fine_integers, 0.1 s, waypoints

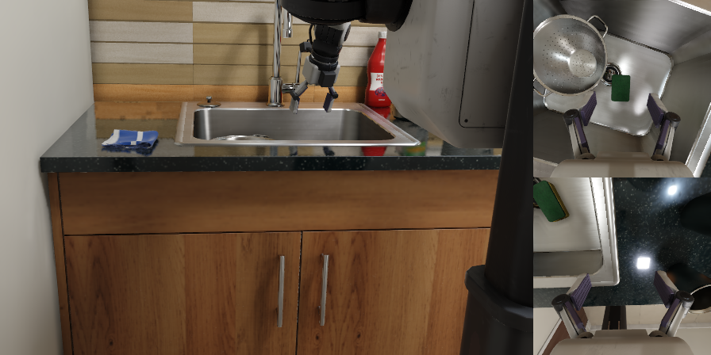R 660 -98 259, 0 0 -100, 0 -100 0, 96. L 785 125 209, 39 11 -91, 27 -96 0, 80. Camera -614 392 469, 95 -11 -30, -11 -99 3
65987,-9757,25855,31403,-6,-35,9599,78456,12459,20896,-29879,-4142,-6361,8027

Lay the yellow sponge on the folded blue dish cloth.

66028,-9753,25959,31407,-5,-14,9600,78529,12456,19377,-29871,-4093,-6369,8029
